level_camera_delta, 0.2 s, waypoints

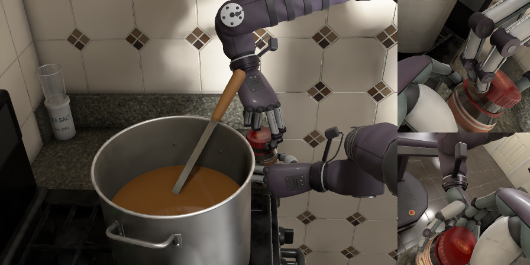R 110 624 887, 0 100 0, 42 0 -91, 56, tips 15 6 140, 24 76 141, 7 78 141, -9 36 58, -23 36 52. L 106 696 887, -39 35 86, 91 0 41, 63, tips 15 -4 140, 23 -80 141, 7 -83 140, -9 -36 58, -23 -36 52. Camera 1668, -3 57 82, 100 5 0

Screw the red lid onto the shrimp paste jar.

R499500500500500500485t500513498i499493499m500491498r500499500l500500500 L500500500500500500485t501460492i498522495m499522494r500500500l500500500
